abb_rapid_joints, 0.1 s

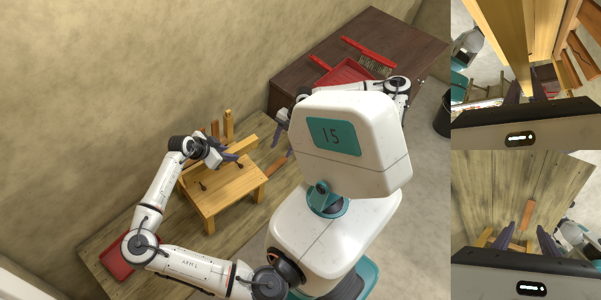R joints 92 75 -106 113 -80 66 -62, 390 -290 119, 0 31 -95, -100 -8 -3, 60. L joints 97 32 -89 97 -57 60 -43, 433 -46 302, -13 -66 -74, 98 -20 1, 26. Torso joints 317. Base. Camera -40 453 1321, 40 -40 -82, -72 -70 -1
T_ROB_R: MoveAbsJ [91.6,75.0,-106.3,112.8,-80.0,65.5,-61.5], vmax, fine, tool0;
T_ROB_R: g_MoveTo 60.3;
T_ROB_L: MoveAbsJ [96.7,31.8,-89.3,96.9,-57.0,60.0,-42.7], vmax, fine, tool0;
T_ROB_L: g_MoveTo 25.7;
Set_torso [316.5];
Set_base [0.0,0.0,0.0];

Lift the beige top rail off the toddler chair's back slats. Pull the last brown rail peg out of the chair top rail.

T_ROB_R: MoveAbsJ [89.4,77.1,-110.1,110.1,-79.8,59.5,-60.9], vmax, fine, tool0;
T_ROB_L: MoveAbsJ [94.5,36.0,-92.9,106.2,-61.0,53.9,-40.2], vmax, fine, tool0;
T_ROB_L: g_MoveTo 0.5;
Set_torso [317.4];
